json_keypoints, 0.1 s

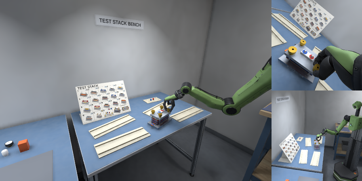R 585 -282 110, 0 0 -100, 92 -40 0, 17, tips 11 30 123, 24 59 124, 6 64 124, -10 41 58. Base. Camera 540 612 559, 31 -89 -32, -94 -33 1
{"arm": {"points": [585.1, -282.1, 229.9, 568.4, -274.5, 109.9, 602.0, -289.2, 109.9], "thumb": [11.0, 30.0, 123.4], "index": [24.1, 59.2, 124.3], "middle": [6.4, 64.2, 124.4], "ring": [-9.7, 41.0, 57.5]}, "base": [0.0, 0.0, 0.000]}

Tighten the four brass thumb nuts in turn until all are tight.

{"arm": {"points": [576.9, -296.8, 230.1, 575.5, -280.0, 110.9, 593.4, -291.5, 110.9], "thumb": [21.7, 67.1, 105.5], "index": [20.9, 44.0, 117.7], "middle": [5.3, 44.9, 115.9], "ring": [-9.7, 41.9, 56.3]}}
